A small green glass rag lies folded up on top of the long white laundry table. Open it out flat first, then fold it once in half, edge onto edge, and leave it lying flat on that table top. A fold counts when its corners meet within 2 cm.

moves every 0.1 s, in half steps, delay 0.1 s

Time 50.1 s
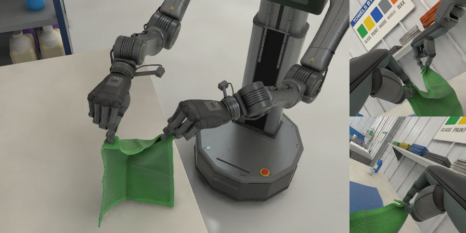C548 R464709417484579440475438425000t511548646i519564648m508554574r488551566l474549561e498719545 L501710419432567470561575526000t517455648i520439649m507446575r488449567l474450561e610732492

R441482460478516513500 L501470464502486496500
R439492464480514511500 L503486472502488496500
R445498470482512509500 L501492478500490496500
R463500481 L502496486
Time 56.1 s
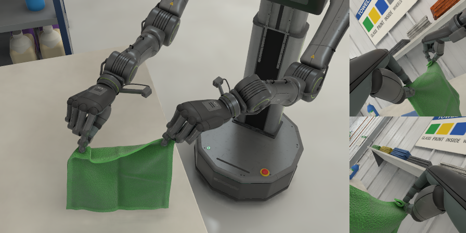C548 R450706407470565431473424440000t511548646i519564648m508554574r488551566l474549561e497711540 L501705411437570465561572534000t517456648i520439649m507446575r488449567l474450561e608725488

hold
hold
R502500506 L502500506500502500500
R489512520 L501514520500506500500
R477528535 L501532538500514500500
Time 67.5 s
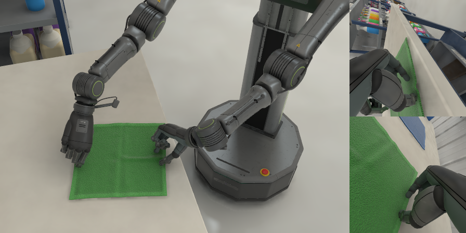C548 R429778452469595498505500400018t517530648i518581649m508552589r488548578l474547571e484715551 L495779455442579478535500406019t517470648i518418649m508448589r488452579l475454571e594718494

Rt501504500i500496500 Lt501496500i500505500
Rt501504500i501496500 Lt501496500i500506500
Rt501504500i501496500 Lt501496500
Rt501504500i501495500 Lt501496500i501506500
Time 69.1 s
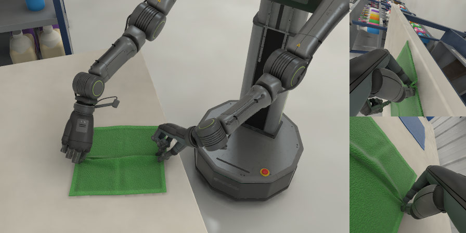C548 R429778452469595498505499400000t517545649i519565650m508552589r488548578l474547571e484715551 L495779455442579478535500406000t517457649i519436650m507448589r488452579l475454571e594718494

Rt504531487i506469485 Lt504465486i506532485m500500496l501500497
Rm500500496r500500496l501501497 Lm500500496r500500496l501499497
Ri506470486m500500496r500500497l501501497 Lm500500496r500500497l501500497
Rm500500496r500500497 Lm500500496r500500497l500500497
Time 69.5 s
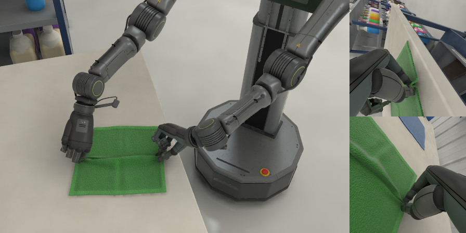C548 R429778452469595498505499400000t517546648i519564650m508552584r488548574l475548567e484715551 L495779455442579478535500406000t518455649i519437650m508448584r488452575l475453567e593718494

Rm500500496r500501497l500500497 Lm500500496r500499497l500500497
Rm500500496r500501497l500500497 Lm500500496r500499497l500499497
Rm500500496r500501497 Lm500500497r500499497l500499497
R504500504m500500497r499501497l500501498 L506500502m500499497r500499497
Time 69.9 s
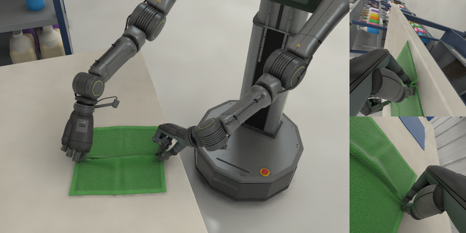C548 R429778452469595498505499400000t517546648i519564650m508552579r489549570l475548563e484715551 L495779455442579478535500406000t518455649i519436650m508448578r489452571l475453563e593718494

R504482502496500500500m500501497l500501498 L506482498500498500500l500499498
R504460498492500500500r500501498 L506460494500494500500m500499498r499499498
R504440492486502500500r500502499l500501499 L504438488502492500500r499498499l500499499
R504424486484502499500r500502499 L504426486502490500500
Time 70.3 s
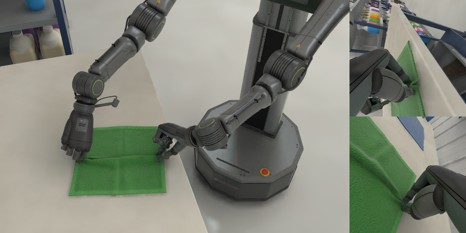C548 R429777452469595497505498400000t517546648i519564650m508553575r488550567l474549561e484716553 L495777454443579478536500407000t518455649i520436650m508447575r488451568l474451561e594719494

R507422482482502499500 L505422480504488500500r500498499l500499500
R505422474482502499500 L505422474506486502500r500499499
R505424468480502499500 L505422464508484502500
R505424462480504499500 L505424460510484502500
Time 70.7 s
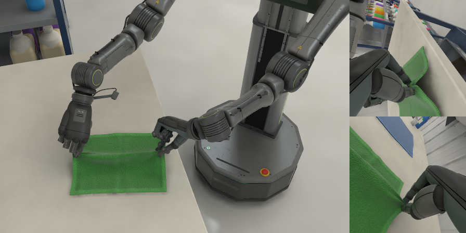C548 R429764448470594488503488401000t517547648i519564650m508553574r488551567l474550560e483718555 L495765451444579476542502409000t518455649i520436650m508446575r488449567l474450560e596720493

R505426460478504499500 L505426456510482502500
R505426458478504499500 L505424458510482502500
R505426460478504501500 L505424456510482502500
R507424460478504501500 L507424456510484502500
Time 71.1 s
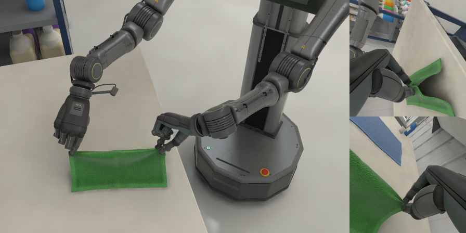C548 R429753441470593477501477403000t517547648i519564650m508553574r488551567l474550560e482715554 L495753443446580475551507414000t518455649i520437650m508446575r488449566l474450560e597715488

R507428462480504501500 L505428460510484502500
R507438466482502501500 L507436464510486502500
R505458478488502500500 L505456476506490502500
R504476490
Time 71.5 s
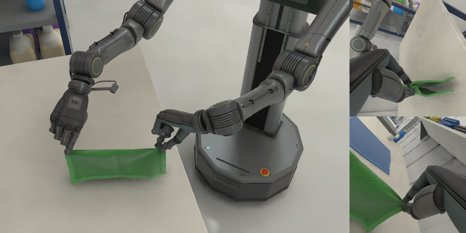C548 R430741434469589468499466406000t517547648i519564650m508553574r488551567l474550560e482712551 L496741436448581475558512420000t517455649i520437650m508446575r488449566l474450560e597708483

R504488498 L504490498
hold
hold
hold
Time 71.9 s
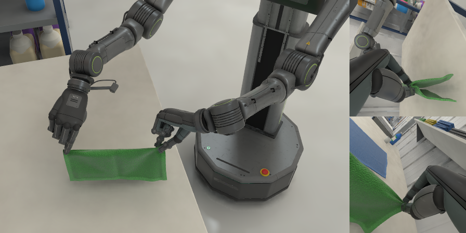C548 R430738432469589465499463407000t517547648i519564650m508553574r488551567l474550560e482711551 L496739434448581475560514421000t517455649i520437650m508446575r488449566l474450560e597707482

hold
hold
L506498504
hold
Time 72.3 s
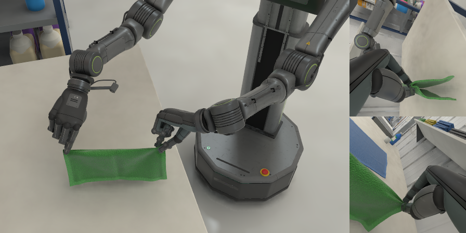C548 R430738432469588465499463407000t517547648i519564650m508553574r488551567l474550560e482711551 L496739434448581474560514421000t517455649i520437650m508446575r488449566l474450560e597707482

hold
hold
hold
hold
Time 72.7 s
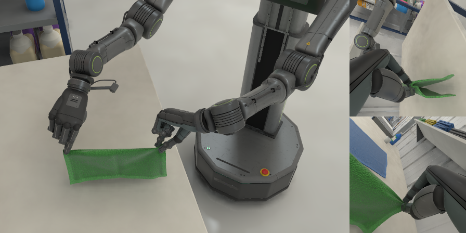C548 R430738432469589465499463407000t517547648i519564650m508553574r488551567l474550560e482711551 L496739434448581474560514421000t517455649i520437650m508446575r488449566l474450560e597707482

hold
hold
hold
hold
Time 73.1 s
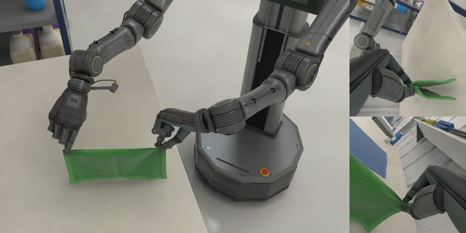C548 R430739432469589465499463407000t517547648i519564650m508553574r488551567l474550560e482711551 L496739434448581474560514421000t517455649i520437650m508446575r488449566l474450560e597707482

hold
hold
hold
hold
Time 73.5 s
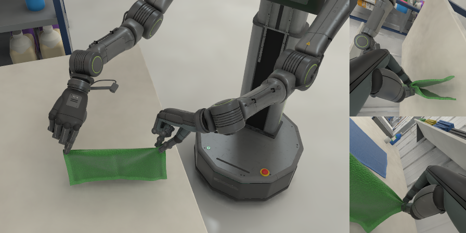C548 R430738432469589465499463407000t517547648i519564650m508553574r488551567l474550560e482711551 L496739434448581474560514421000t517455649i520437650m508446575r488449566l474450560e597707482

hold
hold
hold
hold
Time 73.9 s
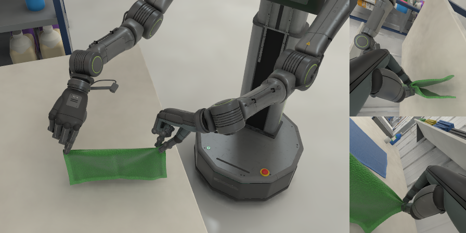C548 R430738432469589465499463407000t517547648i519564650m508553574r488551567l474550560e482711551 L496739434448581474560514421000t517455649i520437650m508446575r488449566l474450560e597707482

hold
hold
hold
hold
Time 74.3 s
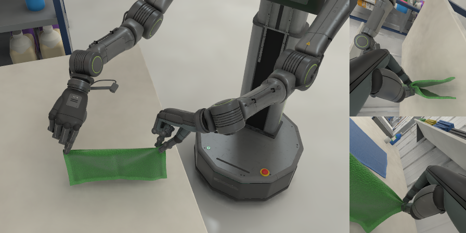C548 R430738432469589465499463407000t517547648i519564650m508553574r488551567l474550560e482711551 L496739434448581474560514421000t517455649i520437650m508446575r488449566l474450560e597707482

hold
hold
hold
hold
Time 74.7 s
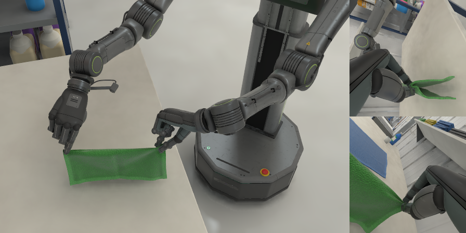C548 R430738432469589465499463407000t517547648i519564650m508553574r488551567l474550560e482711551 L496739434448581474560514421000t517455649i520437650m508446575r488449566l474450560e597707482

R506506486492500502500 L506506486502492502500
R509518472486502502500 L507516472504488502500
R509530476484500501500 L507530476506490504500
R506538494486500500500 L506536492504496504500
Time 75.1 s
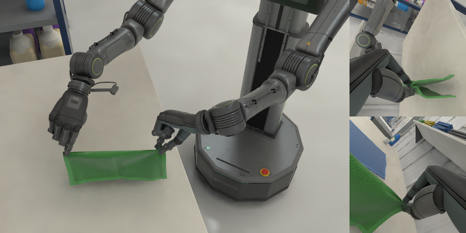C548 R430740430469587463499460408000t517547648i519564650m508553574r488551567l474550560e483711550 L496740432448581474562515423000t517455649i520437650m508446575r488449566l474450560e598707481

R503538524490498498500 L505536522502506504500
R500532550496496496500 L504532548500514504500
R500524568500494496500 L502526568498520504500
R500522576504492494500 L502526576498522502500
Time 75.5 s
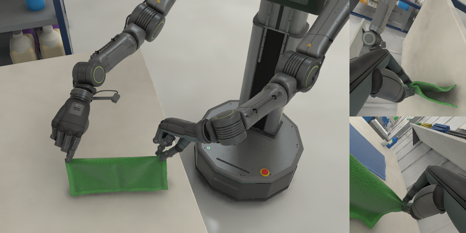C548 R430746431470585457499455411000t517547648i519564650m508553574r488551567l474550560e483716553 L496746433446581476561518423000t517455649i520437650m508446575r488449566l474450560e598709482

R500524578504492494500 L502526578498522502500
R500526578504492494500 L502528576500522502500
R500532576504492494500 L502532574500522502500
R500536574504492492500 L502536572502520502500
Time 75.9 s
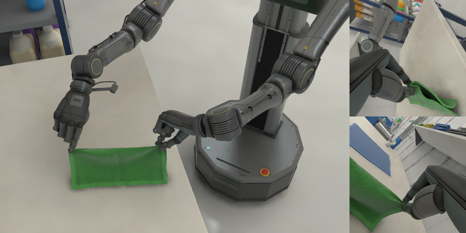C548 R430751443474587458501456410000t517547648i519564650m508553574r488551567l474550560e480725564 L495751446442580482551517416000t517455649i520436650m508446575r488449566l474450560e598716488

R500542570502494492500 L502542570502520502500
R500546566500494492500 L504548564502518500500
R498548564500494492500 L502550562504518500500
R500550564500494492500 L502550562504516500500
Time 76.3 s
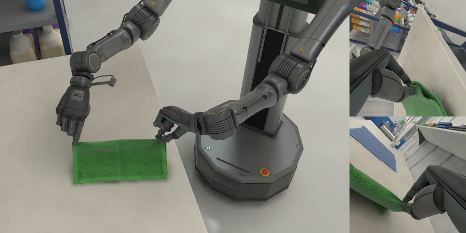C548 R429758455479588458503458409000t517547648i519564650m508553574r488551567l474550560e478731574 L495758457440579489541518410000t517455649i520436650m508446575r488449566l474450560e597721493

R498550564500496492500 L502550562504516500500
R498550564500496492500 L502550564504516500500
R500548562500496494500 L502548560504516502500
R500546558500496494500 L502546556504516502500
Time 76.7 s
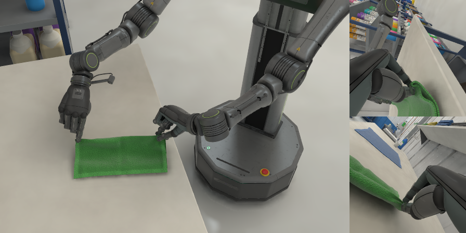C548 R429767465484589458503458410000t517547648i519564650m508553574r488551567l474550560e477736584 L495767468439579496532520407000t517455649i520436650m508446575r488449566l474450560e596724497

R500540554 L500542552506514502500
R499532544 L501534544506512502500
R501522532 L503522530506508502500
hold
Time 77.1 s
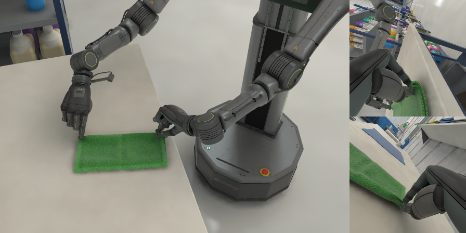C548 R428774474487590457504458410000t517547648i519564650m508553574r488551567l474550560e477739592 L494775477438579503524523406000t518455649i520436650m508446575r488449566l474450560e594725500

L506500508502502500500
hold
L504496502
hold
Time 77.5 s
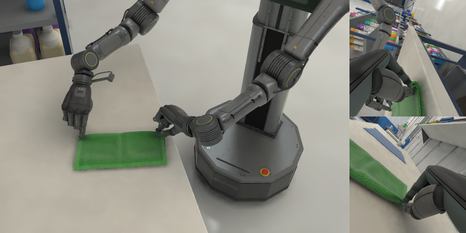C548 R428776476487590457504458410000t517547648i519564650m508553574r488551567l474550560e477740593 L494776478438578506523525406000t518455649i520436650m508446575r488449566l474450560e594725500

hold
hold
Rt504525489i505473488m500500501r500500501l500499501 Lt503471488i505529487m500500501r500500501l500501501
Rt502511495i502489495m500499506r500499502l501498503 Lt502487494i502510496m500501506r500501502l501502503
Rt501493499i499509500m500498509r500499506l501499505 Lt501505498i499493498m500502510r500501506l501501505
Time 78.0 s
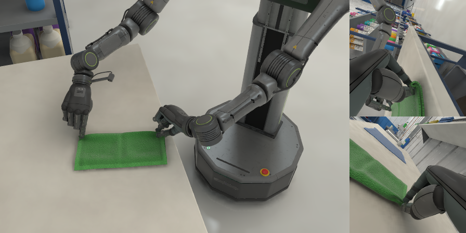C548 R428776476487590458504458410000t517547648i520564650m508553575r488551567l474549561e477740593 L494776478438578506522525406000t517454649i520436650m508447575r488449567l474451561e594725500

Rt500488500i498514499m500500507r500498506l501498506 Lt500511499i497484500m500499509r500502506l501502506
Rt501486501i498514499m500500504l500499504 Lt500513500i497484499m500500504
Rt500491501i499508500m499500503r500500502 Lt500509501i499491500m500500503r500500503l500500502
Rt501498500i500502500m499500503r500500502l500500502 Lt500503500i500500499r500500502l500500502
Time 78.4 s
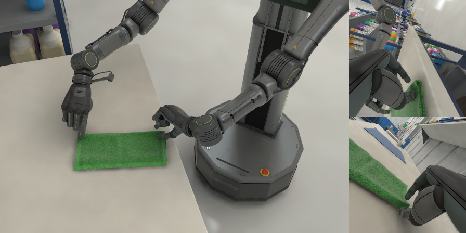C548 R428776476487590457504458410013t518534648i518577649m508552584r488549574l474547567e477740593 L494776478438578506522525406014t518465648i518421649m508447585r488451574l474453567e594725500

Rt500501500m500500503r500500502 Li500502500m500500502r500500502
Rt500501500r500500502l501500502 Lm500500502r500500502l500500502
Rm500500502r500500502l501500502 Lr500500502l501500502
Lt501500501r500501502
Rr500499502l500499501
Lr500501501
Rr500499501
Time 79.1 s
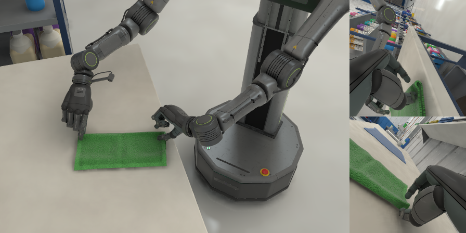C548 R428776476487590457504458410013t518534648i518578649m508552588r488548578l474546571e477740593 L494776478438578506522525406014t518466648i518422649m508448588r488452578l475453571e594725500

R502488506 L508488504
R501474516 L516472509
R499456526502500500500 L524454509
R501444534502500498500 L530440507498498500500
R505434534508502496500 L538436489496492498500
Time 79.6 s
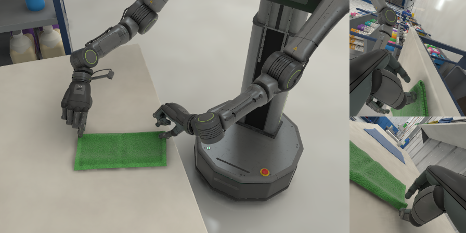C548 R428773478487590458504458409013t518534648i518578649m508552588r488548578l474546571e476740596 L495773479438578505523524406014t518466648i518422649m508448588r488452578l475453571e595728502

R511430528514506496500 L547440463496484494500t499500500
R515426518520508495500 L556446438496476490500
R522424513522510495500 L559452420496472488500
R522426511524512493500 L559454414494470488500
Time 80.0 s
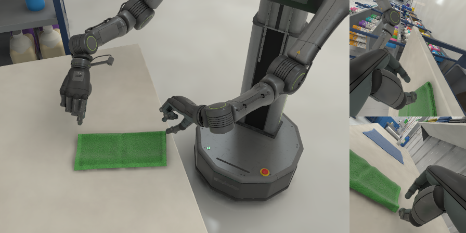C548 R429762483488592464501464407013t518534648i518578649m508552588r488548578l474546571e472738599 L502763474440580499530522407014t518466648i518422649m508448588r488452578l475453571e601733502

R522426513524514493500 L559456414494470488500
R518432511522514493500 L553458422494472488500
R516442511520512495500 L546464431496476490500
R512456506514508496500 L534472451498482494500
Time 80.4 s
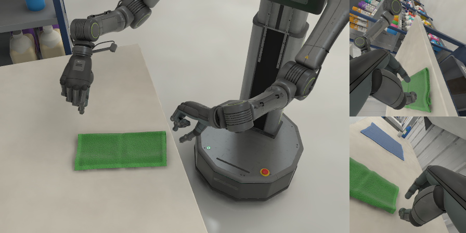C548 R432751485490597477493476403013t518534648i518578649m508552588r488548578l474546571e469733595 L512756459448584487547516413014t518466648i518422649m508448588r488452578l475453571e607733497

R508474504 L521484473
hold
R504494502
hold
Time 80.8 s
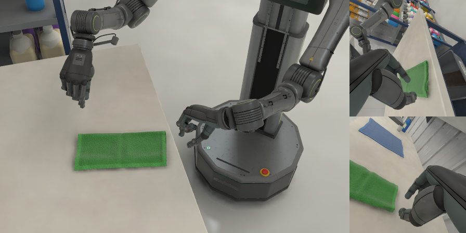C548 R433746486491598483489482402013t518534648i518578649m508552588r488548578l474546571e468731593 L516753452451586483554514417014t518466648i518422649m508448588r488452578l475453571e610732493

hold
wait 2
L502498500
R504498500
hold
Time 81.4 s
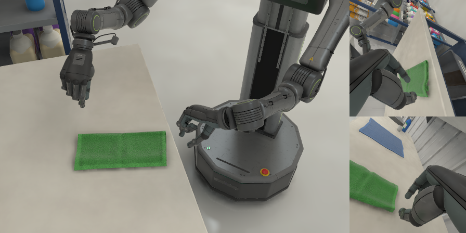C548 R433746486491598484489483402013t518534648i518578649m508552588r488548578l474546571e468731593 L516753452451586483554514417014t518466648i518422649m508448588r488452578l475453571e610732493

hold
hold
R516506491502516498500t500497500i500502500 L514494492502494498500
R531514481504534496500t500494500i500505500 L524492485504490496500
R543522471506548494500t500491500i500508500 L535490477508488494500
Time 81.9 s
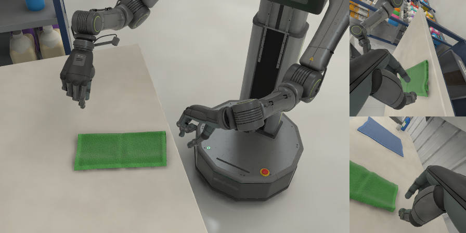C548 R434747486491598484485483403016t518532648i518579649m508552588r488548578l474546571e469731592 L516753452452586482555514418014t518466648i518422649m508448588r488452578l475453571e610732493

R547524467508554494500t500490500i499510500 L539490475508486494500
R549524468506556494500t500489500i499511500 L539490475510486496500
R547524467506556494500t500490500i500510500 L539490477510486496500
R547524469506556494500 L537490477510486496500
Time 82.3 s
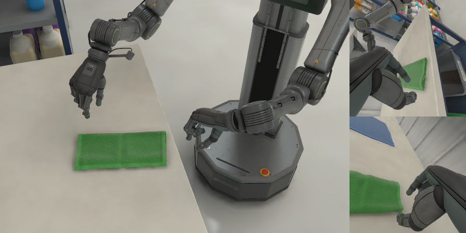C548 R441751481492599491456488411034t518520648i518592649m507552588r488548578l474546571e479737583 L522752447456588483562517423014t518466648i518422649m508448588r488452578l475453571e614733491

R547524469506556494500 L539490475508486496500
R547526469504556492500i500501500 L541490475510486496500
R547528469504556492500 L543490473510484496500
R545532471502556494500 L547490469514484496500
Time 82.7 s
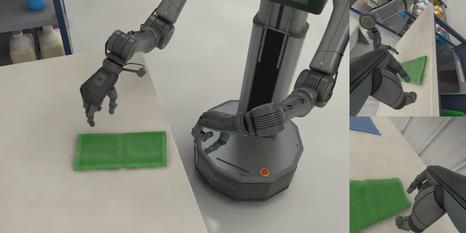C548 R448756476494600496429493429041t518515648i518596649m507552588r488548578l474546571e492741572 L529751443459590485569519430014t518466648i518422649m508448588r488452578l475453571e618733488

R545534471502556494500 L549490468516484497500
R543540475502554494500 L555490462518484497500
R543544477502554496500 L561490458520482499500
R539546479502552496500 L565492456522482499500
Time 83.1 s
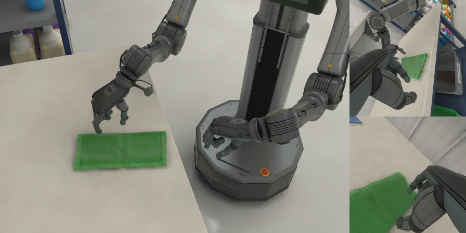C548 R455762471498600498411498455042t518515648i518596649m507552588r488548578l474546571e504740562 L537749438462592490575524438014t518466648i518422649m508448588r488452578l475453571e625732484

R537548483502548498500 L565492454524482501500
R532544485502544498500 L563492458522484501500
R528540489502540498500 L555492462520486503500
R518526495502528498500 L539494475514492502500
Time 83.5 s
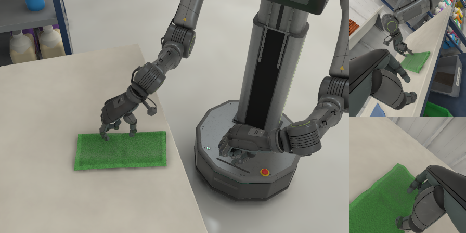C548 R461770468500600500402500481042t518515648i518596649m507552588r488548578l474546571e512738555 L547748430463593498581531450014t518466648i518422649m508448588r488452578l475453571e634730478

R510512498500514500500
hold
hold
hold
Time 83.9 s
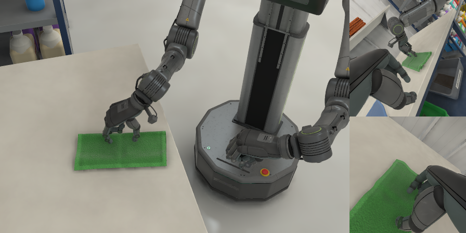C548 R463773467500600500400500490042t518515648i518596649m507552588r488548578l474546571e515737552 L551748428462592502582535454014t518466648i518422649m508448588r488452578l475453571e638729476

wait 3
R498500502 L498498504
hold
hold
L500498504
